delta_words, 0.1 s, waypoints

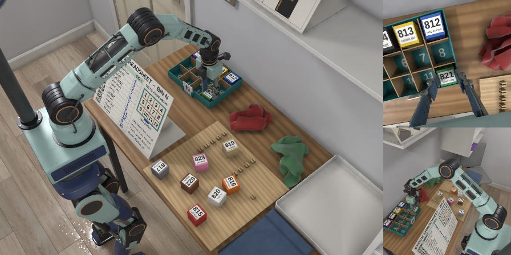R 23 1384 1224, 0 100 1, 68 0 -73, 48. Base. Camera 2251, -3 80 60, 100 4 0

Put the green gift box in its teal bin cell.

R right 0 tipaway 0 open 15 B500499500
